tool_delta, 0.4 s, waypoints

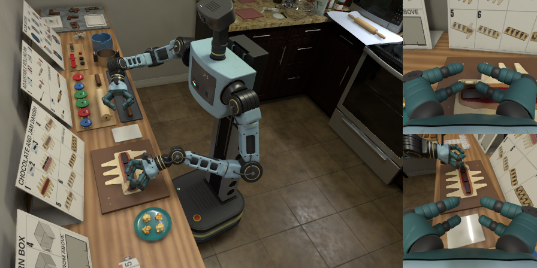R -291 910 1070, 15 50 -85, -99 0 -17, 29, tips 19 -23 109, 19 23 109, -19 23 109, -19 -23 109. L -214 999 761, -88 33 -34, -36 0 93, 19, tips 19 18 109, 19 -17 109, -19 -17 109, -19 18 109. Base. Camera 1076, 6 69 72, 100 -8 0

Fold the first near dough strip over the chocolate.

R500499501500500499499t500500500i500500500m500501499r500499499 L455523432499464500507t500503500i500496500m500496500r500504500 B500500500
